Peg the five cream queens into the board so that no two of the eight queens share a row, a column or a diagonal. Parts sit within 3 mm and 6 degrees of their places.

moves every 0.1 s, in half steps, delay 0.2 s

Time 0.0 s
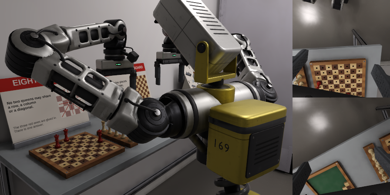C513 R525546506500600500416500446110e595508513 L476549445500600500416500446110e438508385

hold
B505500499
B518500497
B534500495
B546500494
B550500493
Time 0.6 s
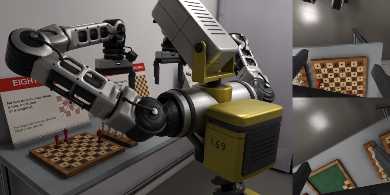C513 R523546510499600500416500446110e594508516 L474549449499600501416500446110e436508388

B547499493
B538499494
B523500497
hold
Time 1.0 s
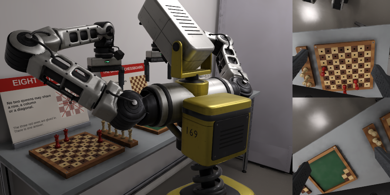C513 R514546530500600500415500448110e585508533 L463549469500600500415500448110e425508408

hold
hold
hold
hold
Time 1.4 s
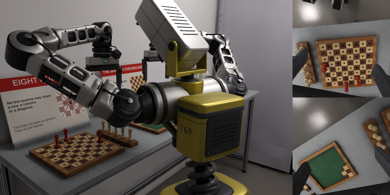C513 R512546532500600500414500448110e582508537 L461549472499600500414500448110e421508414

hold
hold
hold
R534500522 L510514522500500500487
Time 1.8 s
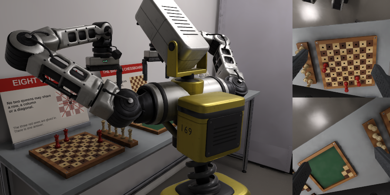C513 R512546532500600500414500448110e582508537 L461549472500600500415500448110e422508414

R565500538 L521528547500500500474
R549502529 L532540567
R516500509 L536550578500500500486e522486582
L535558582e525490587
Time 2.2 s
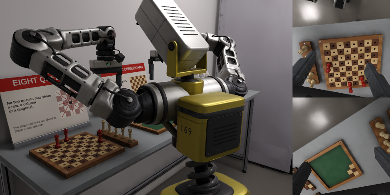C513 R521546538499600500414499449110e589510538 L464553479499600500414499448084e422507419

L537560582501500498487e527500589
L539564581e528508587
L536568578503500500487e530516584
L532574573e530524581
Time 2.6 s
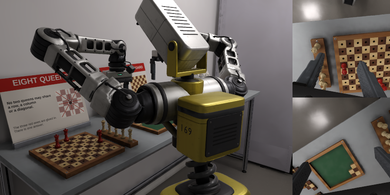C513 R521546538500600500414500448110e591511538 L472566497500600499414500448057e427505439

L531578569e531532577
L526584559e528538569
L519588548500500500500e524540558
L512578532
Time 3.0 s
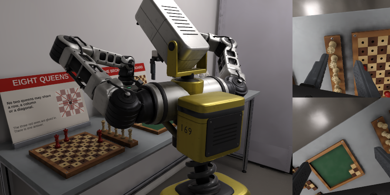C513 R521546538500600500414500448110e591511538 L479583513500600500414500448044e434510457

L507560516
R500500500 L503532505
L500510500
hold
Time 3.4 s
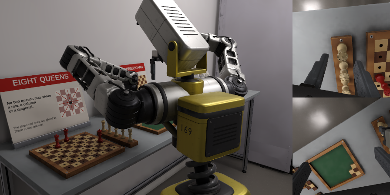C513 R521546538500600500414500448110e591511538 L482598519500600499414499449044e438518467

hold
L497524500
L496548499
L496548499
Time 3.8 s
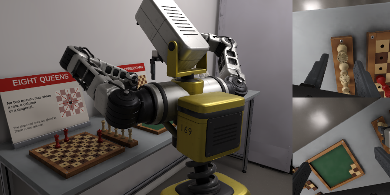C513 R521546538500600500414500448110e591511538 L482601519500600500414500448044e438520468

L497534500
L500518500
hold
hold
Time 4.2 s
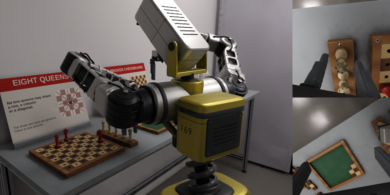C513 R521546538500600500414500448110e591511538 L481608519500600500414500448044e438523470

L500500500500500500460
L500500500500500500460
L500500500500500500468
hold
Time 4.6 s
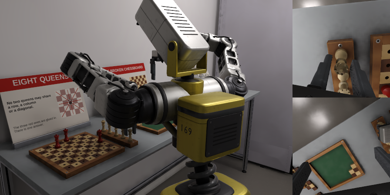C513 R521546538500600500414500448110e591511538 L481609519500600500414500449020e438524470

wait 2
L500478500
L497456497
L481442479e483464464
L461440459e467460443
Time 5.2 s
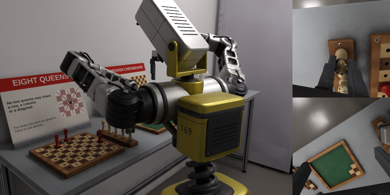C513 R521546538500600500414500448110e591511538 L481604519500600500414500448019e437522468

L443458440e452474427
L432482429e444490418
L429506426e445502416
L435520431e452514424
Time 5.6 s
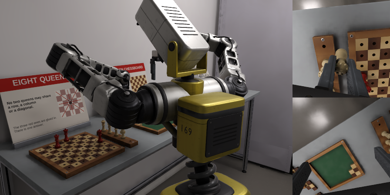C513 R521546538500600500414500448110e591511538 L471595508500600500414500448019e431516458

L455536451e468518451
L477544475
L491530492
hold
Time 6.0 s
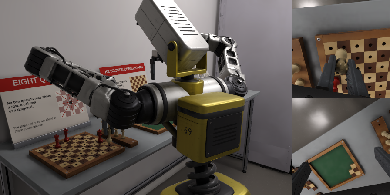C513 R521546538500600500414500448110e591511538 L460601495500600500414500449019e421518442

hold
hold
L500506500
L501514498
L501518498
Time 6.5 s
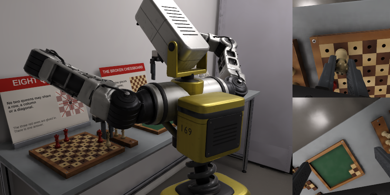C513 R521546538500600500414500448110e591511538 L459603495500600500414500448019e420520442

L500516500
L500518500
L500518500
L500510500
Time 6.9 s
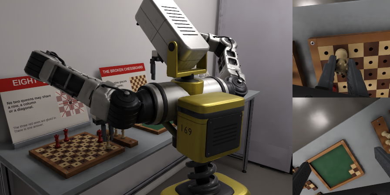C513 R521546538500600500414500448110e591511538 L459606495500600500414500449019e420521443

hold
hold
L500500500500500500525
hold
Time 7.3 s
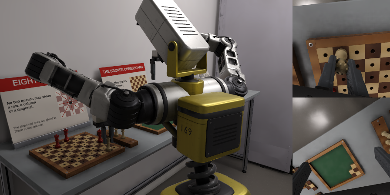C513 R521546538500600500414500448110e591511538 L459609495500600500414500449019e419522443

hold
hold
L500490500
L500468500
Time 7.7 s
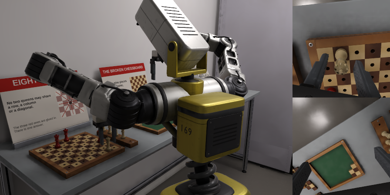C513 R521546538500600500414500448110e591511538 L459609495500600500414500449044e419522443

L502444504
L505426512e509464487
L512434532e519466511
L526460559500500500500e529482546
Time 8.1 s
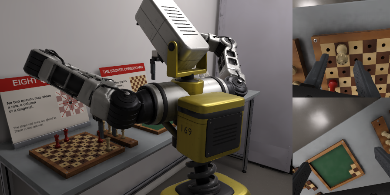C513 R521546538500600500414500448110e591511538 L459600495500600500414500448044e420520441

L533486578e538496569
L535498585e543504576
L536504584e545510573
L536512581
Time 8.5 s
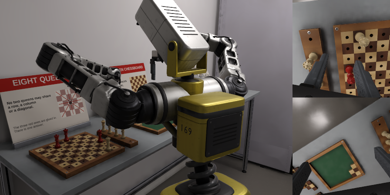C513 R521546538500600500414500448110e591511538 L465592509500600500414500448044e426515450

L528522566
L516532540
L506530518
L500516506
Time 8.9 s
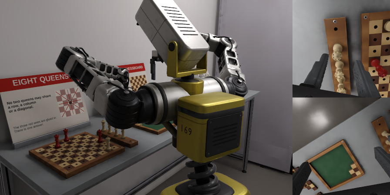C513 R521546538500600500414500448110e591511538 L472595525500600499414499448044e435519465

hold
L500500500
hold
L499512502
L499536502
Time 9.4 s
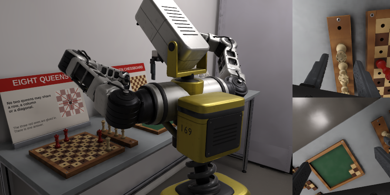C513 R521546538500600500414500448110e591511538 L472599526500600500414500448044e437522468

L500548500
L500542500
L500526500
L500512500
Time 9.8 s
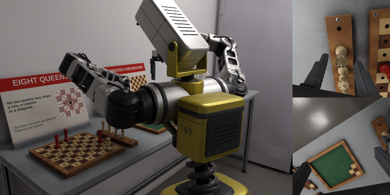C513 R521546538500600500414500448110e591511538 L472605527500600500414500448044e436525469

hold
hold
L498500499500500500460
L500500500500500500460
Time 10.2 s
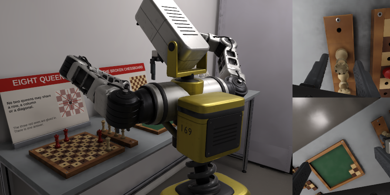C513 R521546538500600500414500448110e591511538 L472609527500600500414500448044e436527470

L500498500500500500462
hold
hold
hold
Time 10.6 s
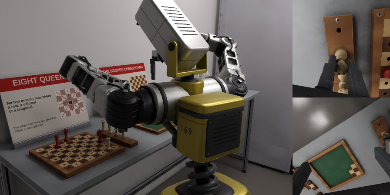C513 R521546538500600500414500448110e591511538 L472608526500600500414500448019e436527470

L500480500
L498458499e500470487
L491434489
L482422474
L465430454
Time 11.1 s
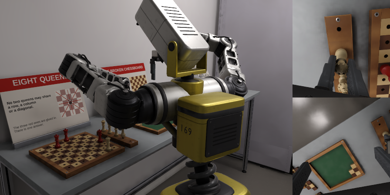C513 R521546538500600500414500448110e591511538 L472604526500600500414500448019e436524469

L450448436
L442466426
L437482422e454490413
L434494420e456498410
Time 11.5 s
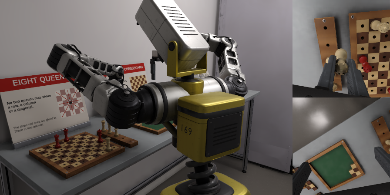C513 R521546538500600500414500448110e591511538 L465589517500600501414500448019e429516456

L436502418e459510407
L437512420e462522406
L437524422e468530409
L445542432e470550421
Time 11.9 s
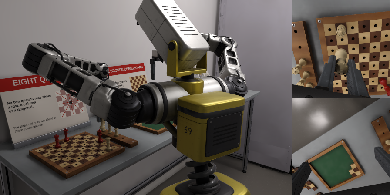C513 R521546538500600500414500448110e591511538 L451587499500600501414500448019e419516435

L456558444e474560435
L473560464
L489552485
L497530497
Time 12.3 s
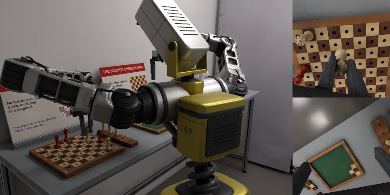C513 R521546538500600500414500448110e591511538 L438597482500600500414500448019e412528416

L500510500
hold
hold
L500506500
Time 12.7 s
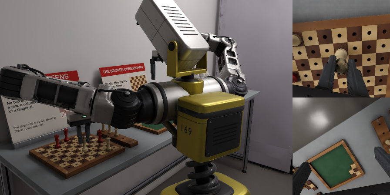C513 R521546538500600500414500448110e591511538 L438603481500600500414500448019e412530417

L500514500
L502518501
L502518501
L500516500
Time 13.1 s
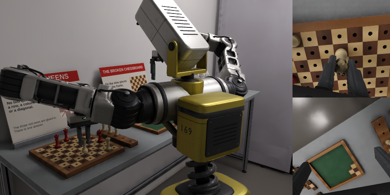C513 R521546538500600500414500448110e591511538 L438605481500600500414500448019e412530417

L500518500
hold
hold
L500500500
